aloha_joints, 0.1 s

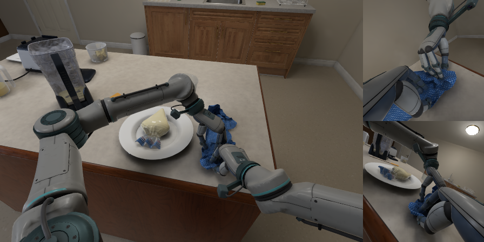R joints 116 21 60 118 -143 -32 116, 447 165 930, 8 40 -91, 70 63 34, 3, tips 15 40 121, 21 59 122, 4 58 125, -13 59 121, -29 59 108. L joints 81 69 99 95 -30 -83 -25, 504 211 926, -16 -15 -98, -31 94 -9, 19, tips 15 -31 122, 21 -65 123, 4 -65 123, -13 -66 120, -28 -67 107. Torso joints 757. Camera 116 49 1419, 59 44 -68, 59 -81 0
[1.421, 1.197, 1.725, 1.663, -0.531, -1.442, -0.436, 0.20, 0.015, -0.031, 0.122, 0.021, -0.065, 0.123, 0.004, -0.065, 0.123, -0.013, -0.066, 0.120, -0.028, -0.067, 0.107, 2.032, 0.359, 1.039, 2.061, -2.497, -0.559, 2.023, 0.04, 0.015, 0.040, 0.121, 0.021, 0.059, 0.122, 0.004, 0.058, 0.125, -0.013, 0.059, 0.121, -0.029, 0.059, 0.108, 0.757]

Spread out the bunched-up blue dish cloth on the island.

[1.415, 1.196, 1.723, 1.660, -0.529, -1.438, -0.443, 0.23, 0.015, -0.029, 0.122, 0.021, -0.065, 0.123, 0.004, -0.065, 0.123, -0.013, -0.066, 0.120, -0.028, -0.067, 0.107, 2.043, 0.367, 1.038, 2.073, -2.489, -0.558, 2.021, 0.37, 0.015, 0.023, 0.122, 0.021, 0.072, 0.123, 0.004, 0.072, 0.123, -0.013, 0.073, 0.120, -0.028, 0.073, 0.107, 0.757]
